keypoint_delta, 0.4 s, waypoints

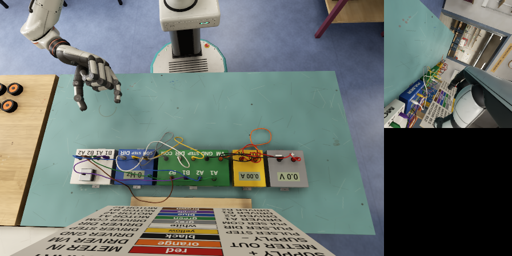R -333 578 293, 20 28 -94, 98 1 21, 61, tips 23 10 177, 21 123 178, 9 62 105, -14 57 93, -30 55 85. Base. Camera 774, -4 95 32, 100 5 0

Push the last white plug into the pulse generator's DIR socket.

R497489503467499492536499508t499474498i501526499m500500500r500500500l500500500
